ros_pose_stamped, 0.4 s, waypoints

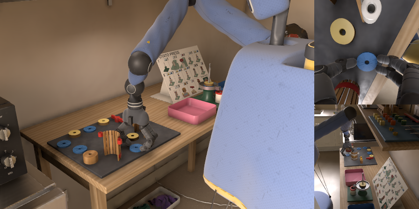R 497 191 21, 0 0 -100, -91 -41 0, 49, tips 0 -37 161, 15 35 161, -15 35 161. Base. Camera -376 844 645, 70 -61 -37, -66 -75 0
pose: {position: {x: 0.4973, y: 0.1908, z: 0.0212}, orientation: {x: 0.839, y: -0.544, z: 0.000, w: 0.000}}
gripper: {position: 0.0489}
thumb: {thumb_x: 0.0000, thumb_y: -0.0367, thumb_z: 0.1607}
index: {index_x: 0.0152, index_y: 0.0348, index_z: 0.1613}
middle: {middle_x: -0.0152, middle_y: 0.0345, middle_z: 0.1611}
base: {forward: 0.0000, left: 0.0000, turn_left: 0.000}

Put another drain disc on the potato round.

pose: {position: {x: 0.4973, y: 0.1908, z: 0.0215}, orientation: {x: 0.839, y: -0.544, z: 0.000, w: 0.001}}
gripper: {position: 0.0406}
thumb: {thumb_x: 0.0000, thumb_y: -0.0338, thumb_z: 0.1585}
index: {index_x: 0.0152, index_y: 0.0278, index_z: 0.1603}
middle: {middle_x: -0.0152, middle_y: 0.0276, middle_z: 0.1602}
base: {forward: 0.0002, left: 0.0000, turn_left: 0.000}
